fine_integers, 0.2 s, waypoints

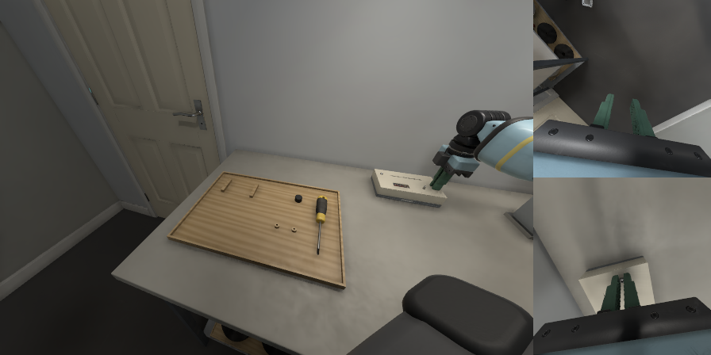R 391 -748 59, 1 1 -100, -72 69 0, 8. L 518 537 106, -1 1 -100, 0 100 1, 30. Base. Head -25 36. Camera 209 -37 429, 73 -34 -59, -42 -91 0
39148,-74822,5930,-12279,28746,37,773,51824,53678,10566,14,-31349,-170,3000,0,0,0,-4367,6283

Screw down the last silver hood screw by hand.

39151,-74818,6033,-4948,30916,73,20,51816,53694,10555,14,-31348,-168,3000,-7,2,-1,-4363,6284
